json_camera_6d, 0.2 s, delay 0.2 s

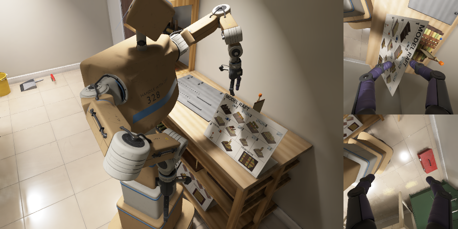R -23 336 894, -5 83 56, 2 56 -83, 119, tips 0 -68 146, 0 67 147. L 342 -127 1258, 17 77 61, 55 -59 59, 39, tips 0 28 146, 0 -28 146. Base. Camera 1010, 1 -80 -60
{"right": {"position": [-0.023, 0.336, 0.894], "rotation": [0.999, 0.028, 0.043, 0.020, 0.560, -0.829], "gripper": 0.119, "thumb": [0.000, -0.068, 0.146], "index": [0.000, 0.067, 0.147]}, "left": {"position": [0.342, -0.127, 1.258], "rotation": [-0.819, -0.234, 0.523, 0.547, -0.592, 0.592], "gripper": 0.039, "thumb": [0.000, 0.028, 0.146], "index": [0.000, -0.028, 0.146]}, "base": [0.000, 0.000, 0.000]}

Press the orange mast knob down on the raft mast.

{"right": {"position": [-0.023, 0.336, 0.894], "rotation": [0.999, 0.027, 0.042, 0.020, 0.561, -0.828], "gripper": 0.119, "thumb": [0.000, -0.068, 0.146], "index": [0.000, 0.067, 0.147]}, "left": {"position": [0.272, -0.070, 1.231], "rotation": [-0.677, -0.467, 0.569, 0.736, -0.453, 0.503], "gripper": 0.040, "thumb": [0.000, 0.028, 0.146], "index": [0.000, -0.028, 0.146]}, "base": [0.000, 0.000, 0.000]}
